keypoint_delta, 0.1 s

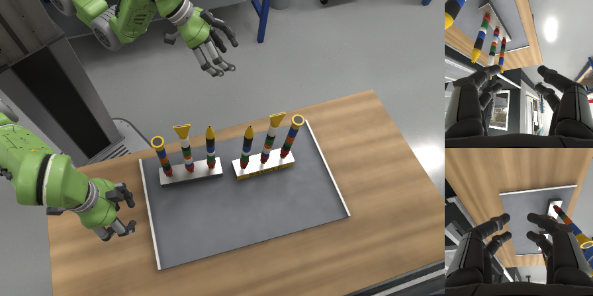R -212 704 184, 20 98 4, -18 0 98, 28, tips 19 -22 146, 18 22 147, -18 22 146, -18 -22 146. L 17 616 563, 63 77 -8, 11 1 99, 62, tips 19 39 146, 18 -39 147, -18 -39 147, -18 39 146. Base. Camera 992, 1 89 45, 100 -1 0

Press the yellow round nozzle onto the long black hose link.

R500500499500501505502501497t500501500i500500500m500500500r500500500 L499502503501498507499500498t500500500i500499500m500499500r500500500 B500500500
